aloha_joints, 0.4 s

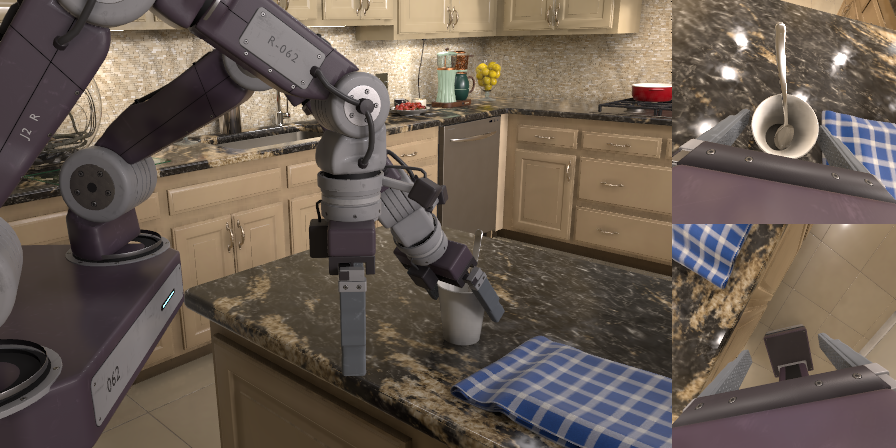R joints -23 25 101 0 54 23, 406 -40 152, 0 0 -100, 0 -100 0, 110. L joints -6 48 98 -80 29 120, 584 257 65, 47 43 -77, 67 -74 0, 110. Torso joints 739. Camera 410 -694 480, -3 96 -28, 100 2 -3
[-0.109, 0.834, 1.718, -1.400, 0.508, 2.095, 1.00, -0.404, 0.437, 1.767, -0.001, 0.937, 0.405, 1.00, 0.739]

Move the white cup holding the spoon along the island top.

[-0.099, 0.862, 1.701, -1.451, 0.500, 2.130, 0.92, -0.405, 0.438, 1.766, -0.001, 0.938, 0.405, 1.00, 0.739]
